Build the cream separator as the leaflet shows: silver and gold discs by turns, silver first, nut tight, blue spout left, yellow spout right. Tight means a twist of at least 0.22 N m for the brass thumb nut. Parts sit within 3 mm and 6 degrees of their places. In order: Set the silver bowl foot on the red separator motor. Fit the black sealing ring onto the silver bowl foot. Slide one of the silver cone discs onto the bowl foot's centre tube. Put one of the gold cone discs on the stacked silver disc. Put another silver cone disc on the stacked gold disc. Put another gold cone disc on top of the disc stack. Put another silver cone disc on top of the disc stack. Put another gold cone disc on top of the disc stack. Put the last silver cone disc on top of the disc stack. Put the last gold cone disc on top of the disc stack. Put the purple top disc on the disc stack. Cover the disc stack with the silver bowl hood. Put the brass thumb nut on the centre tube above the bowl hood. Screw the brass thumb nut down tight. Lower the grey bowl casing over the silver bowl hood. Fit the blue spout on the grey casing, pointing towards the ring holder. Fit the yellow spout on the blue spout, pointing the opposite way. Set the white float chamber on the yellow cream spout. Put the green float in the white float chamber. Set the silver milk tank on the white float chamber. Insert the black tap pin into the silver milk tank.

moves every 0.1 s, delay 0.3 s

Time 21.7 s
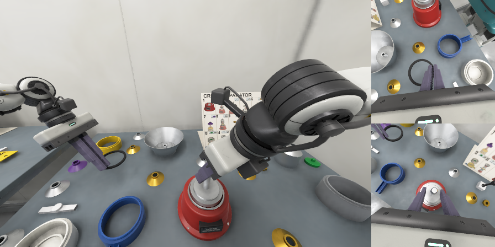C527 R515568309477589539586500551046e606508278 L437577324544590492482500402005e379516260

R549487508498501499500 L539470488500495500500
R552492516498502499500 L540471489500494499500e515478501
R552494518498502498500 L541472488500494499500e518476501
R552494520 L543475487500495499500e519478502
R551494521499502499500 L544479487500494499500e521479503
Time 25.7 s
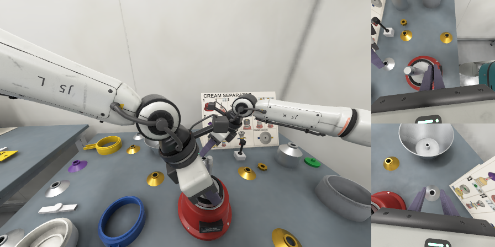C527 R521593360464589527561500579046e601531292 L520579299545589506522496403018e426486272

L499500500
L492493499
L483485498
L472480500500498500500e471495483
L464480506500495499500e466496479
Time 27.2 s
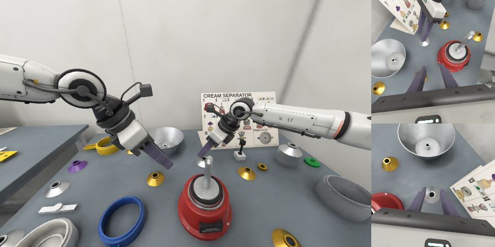C527 R520594361464589527561500579046e601532292 L481569328542587528561496421046e396495263

L463499543503483500500e495512506
L462500543502483500500e497512507
L462502542502482500500e499512509
L463505542503482500500
L464511541503483500500e504511512
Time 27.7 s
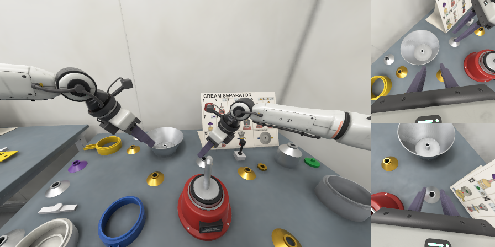C527 R520594361464589527561500579046e601532292 L461569352531585543583498445046e391503266

L466518539503484500500e504516515
L469527534503486501500e504518516
L474534529502488501500e503523516
L480535523502491500500
L485533518502493500500
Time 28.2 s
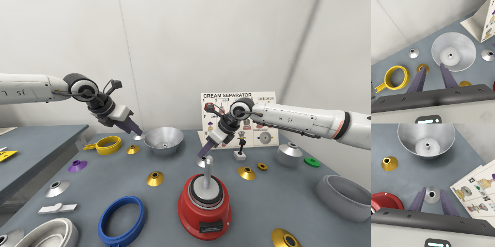C527 R520594361464589527561500579046e601532292 L441575374516583554596499474046e393511274

L491525511502495501500
L495518505
L499509502
L500503501500500500500
hold
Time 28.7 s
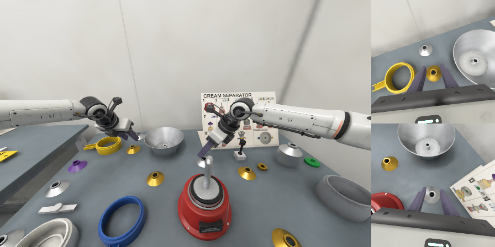C527 R520594361464589527561500579046e601532292 L432591383507582557599500487046e395519279

hold
R500509500
R500517500
R501518500
R501514500
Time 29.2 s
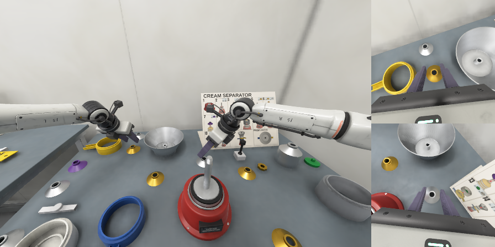C527 R520594361464589527561500579046e601532292 L431593384507582557599500488046e395520280

R500508500
hold
hold
R500500500500500500472
hold
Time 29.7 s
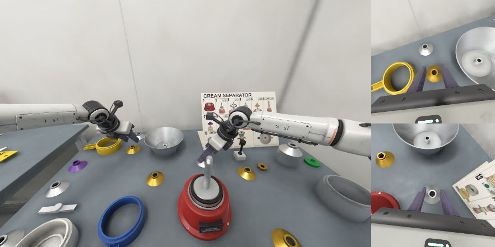C527 R520601361464589527561500579046e601535292 L431593384507582557599500488046e395520280

hold
hold
R501503499500500499500
hold
hold
R500501500500500500490
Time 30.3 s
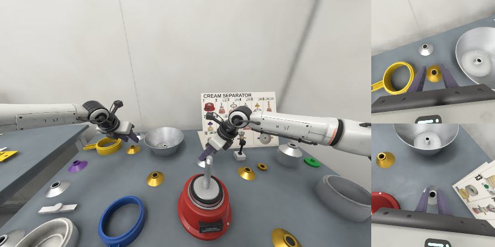C527 R520601361464589528561500579024e601535293 L432593384507582557599500488046e395520280

R500498500
R500489498
R499478495
R499467488e503481495
R498460482
R497456478
R496455475
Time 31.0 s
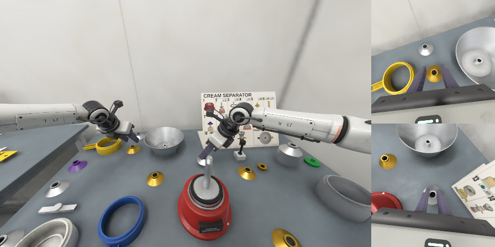C527 R520596360464589528561500579024e601533292 L431593384507582557599500488046e395520280

R496454474
R497455474
R497455474
R496456473
R495458470e499477490
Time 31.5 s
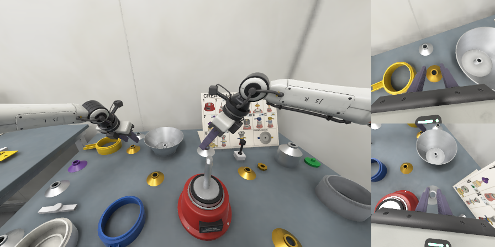C527 R518570346464589528561499579024e605519286 L432593384507582557599500487046e395520280

R495461468e499477489
R495468462
R494478458
R495490459
R495500464
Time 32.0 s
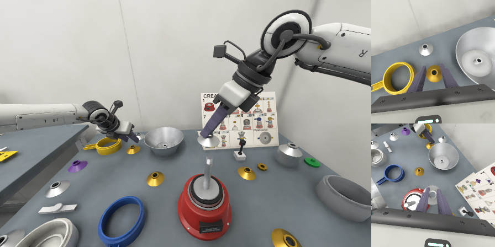C527 R516547330464589528561500579024e606509280 L431593384507582557599500488046e395520280

R497507475
R498509486
R499506494
hold
hold
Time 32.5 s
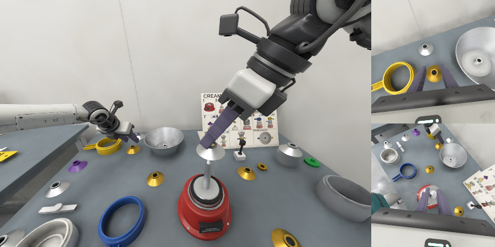C527 R513545312464589528561499579024e608506276 L432593384507582557599500487046e395520280

hold
R499508500 L500509499e498507501
R498517500 L500517499e496514501
R498519501e502504500 L499519499
R500518500 L500514499500500499472
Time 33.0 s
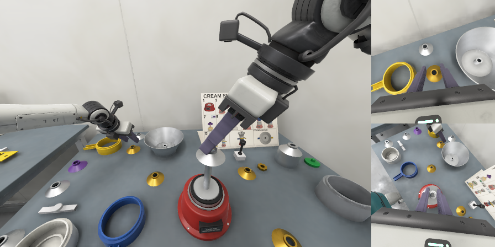C527 R513547311464589528561500579024e608507276 L431594384507582557599501488046e395521280

R501521499 L500508499
R500529500 L500503500500500500500
R500533500
R500534500
R500530500
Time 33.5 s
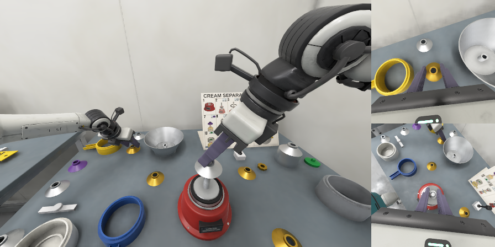C527 R513559311464589528561500579024e610511277 L431601383507582557599500487042e394524280

R500524500
R500517500
R500511500500500500522e500502501 L499501500500500500490
R500505500e499499500
Re500498499 L500498500
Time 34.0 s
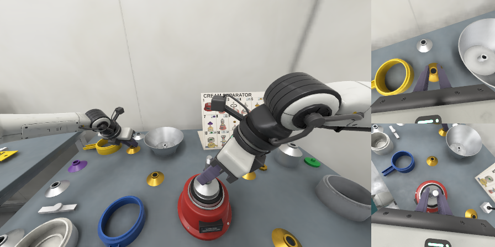C527 R513574311464589528561500579024e611517279 L431600383507582557599500488025e394524280

R500501500 L501488499
L503475498
L506462495500501500500
R501498499 L509455493500502500500
R506492495 L511450491500503500500
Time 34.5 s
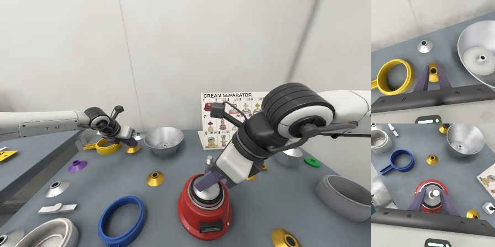C527 R513575311464589528561500579046e611517279 L432595383507582557599500488025e393522279

R514484491 L512448490499503501500
R525478488500501499500 L513447489499503500500
R536477489499503499500 L515448489500503500500
R544479497499506499500 L516451487500504500500e506479492
R549483507499509499500 L520453484500505500500e507479492
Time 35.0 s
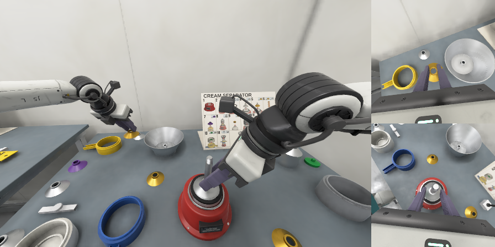C527 R519569307464589528561499579046e616516273 L438568378510582557598500483025e393512275

R551486514499510499500 L527460478500506500500e506482492
R551487517498511499500 L533469473500508500500e504485492
R551487518499511498500 L538480469500509500500
R552488518499512498500 L541489466499510500500
R552489518499512498500 L543496464499510500500
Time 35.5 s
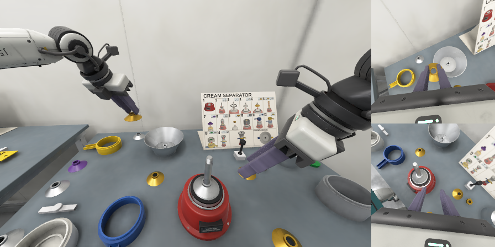C527 R545560311469590532573500568046e629523257 L451545367516582556596500472025e396502270

R550489518499511499500 L543500464499510500500
R545489516499510499500 L543500464500510499500
R538491514499509498500 L543500464500510499500e507491497
R528494510499507498500e501498496 L543501464499511500500e510489499
R519496507500504499500 L543501464499511500500
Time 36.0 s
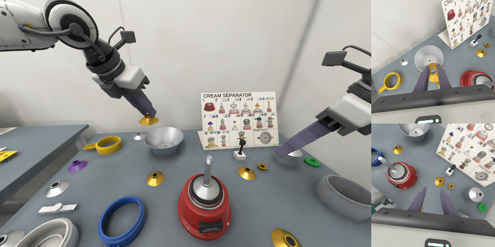C527 R572553320477591535585501553046e633529249 L474542348525582552589501455025e397498267

R510497504 L543500464499510500500
L542500463500510500500
L542500464500510499500
L541501465500510499500
L537503468499509500500
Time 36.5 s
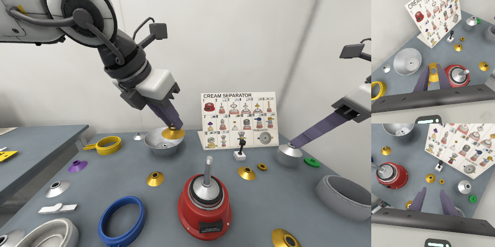C527 R581551323481591536588500547046e634528248 L497542328534582546579501439025e405492268

L531504473499508500500e518492501
L522506481500506499500e512495500
R500500500 L513507489500503499500
L506505495
L502502499500501500500
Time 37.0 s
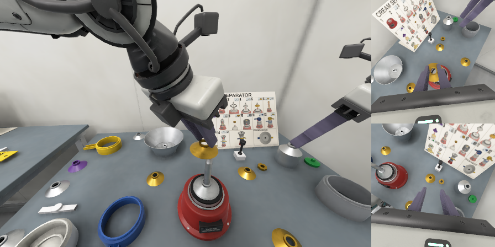C527 R581551323481591536588500547046e634528248 L515544312541582540569501428025e414488269

hold
hold
L499508501
L499516501
L499518501
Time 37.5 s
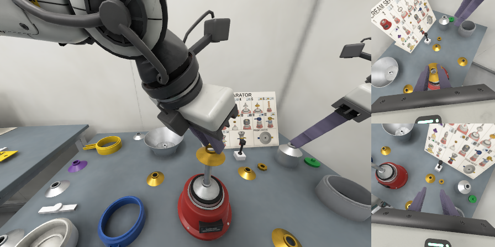C527 R581551323481591536588500547046e634528248 L517545311542582539568500427025e415488270

L500516501
L500521500
L500526500
L500531500
L500532500
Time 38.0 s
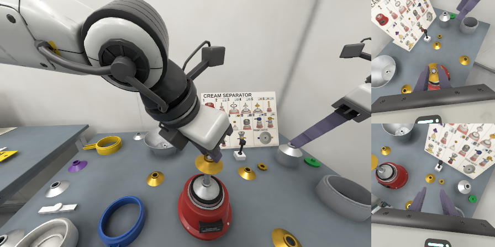C527 R581551323481591536588500547046e634528248 L517555311542582539568500427025e415490272

L500528500e506503505
L500522500e506501504
L500516500
L500511500500500500521
L500506501
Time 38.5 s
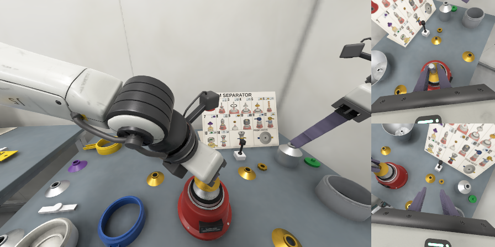C527 R581551323481591536588500547046e634528248 L517570311542582539568500427025e417492275

hold
hold
L500500500
hold
L499498499
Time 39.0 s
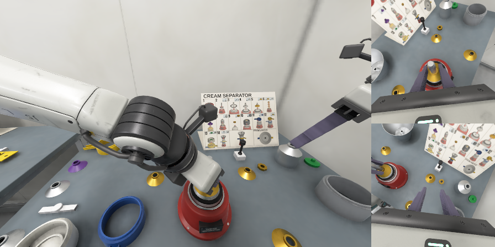C527 R581551323481591536588500547046e634528248 L517573311542582539568500427046e418493276

L494492495
L488485489
L477482483
L468483480499501500500
L458491483499502501500
L452501487499503502500e451518475
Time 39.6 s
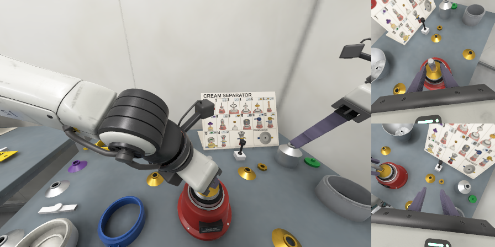C527 R581551323481591536588500547046e634529248 L513569308542582539568500427046e411492271

L449508490498504502500e450526473
L449511492498505502500e451532472
L449512494498504502500e453537470
L448512494498504502500e459540465
L448513493498504502500e464542461
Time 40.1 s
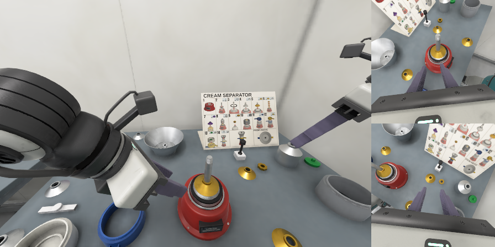C527 R581551323481591536588500547046e634528248 L489567300543583536564500423046e384503257

L448512493499504502500e470544459
L448512493499504502500e477544458
L448513494498504503500e483540459
L448513494498504503500
L448512494499504502500
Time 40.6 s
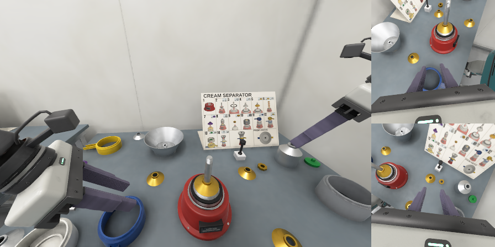C527 R581551323481591536588500547046e634529248 L461573297544584531558500418046e365527235

L448512494499504502500
L448512493498504503500
L448512493498504503500
L448512494499504503500
L447513494499504503500e505517485
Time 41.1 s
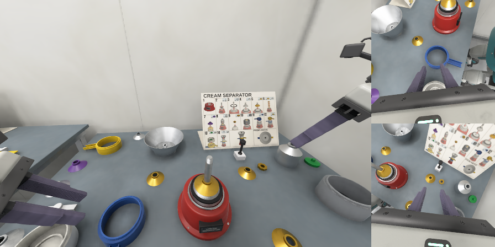C527 R581551323481591536588500547046e634528248 L436579294544585527552500414046e363544218

L447512494498504503500e504515489
L448512494498504502500
L450513493499504502500
L455514494499504503500
L463514495499503503500
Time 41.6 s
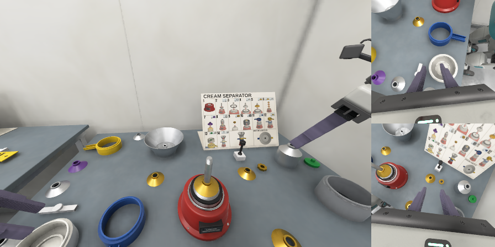C527 R581552323481591536588500547046e634529248 L405586290543588521544500410046e365556207

L475513497
L485511499
L493507500
L498503500
hold
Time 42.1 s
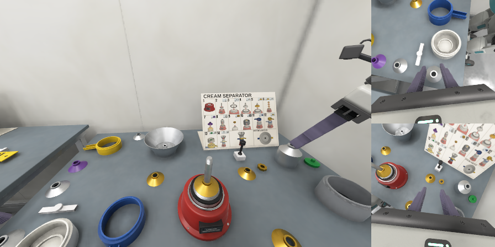C527 R581552323481591536588500547046e634529248 L386593287542589518539500408046e366557204

hold
L500509500500501500500e501505499
L500518499
L499518499
L500514500
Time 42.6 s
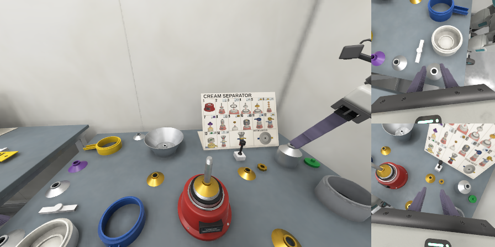C527 R581552323481591536588500547046e634529248 L385595287542589518539500408046e366558204

L500508500
hold
hold
L500500500500500500472
hold
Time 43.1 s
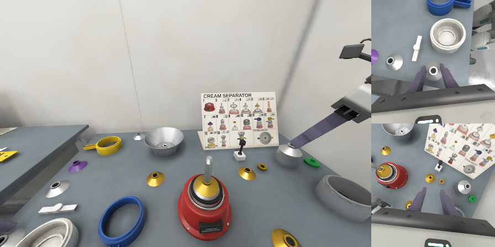C527 R581552323481591536588500547046e634529248 L385601287542589518539500408046e366559202

hold
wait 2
L500502500
hold
L500501500
L500498500499500500490
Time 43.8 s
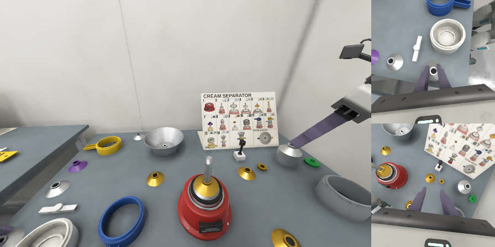C527 R581552323481591536588500547046e634529248 L385601287542589518538500408024e366559203

L503489501
L508478502
L517468503
L526461505e496494513
L532459505500500500500
L535459506
L536459506
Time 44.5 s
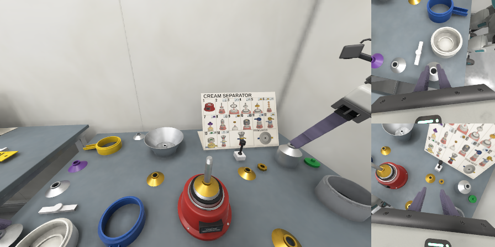C527 R581552323481591536588500547046e634528248 L390590288542589517539500408024e365556207

L536459506
L536460506
L536460507
L537461507
L539462507
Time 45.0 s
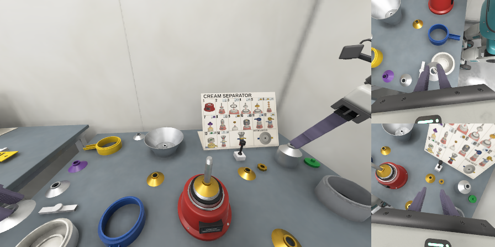C527 R581552323481591536588500547046e634529248 L409568291541589517539500408024e362543218

L542467508
L546473508
L549481509e513466523
L551487509e516466523
L553493509e518469524
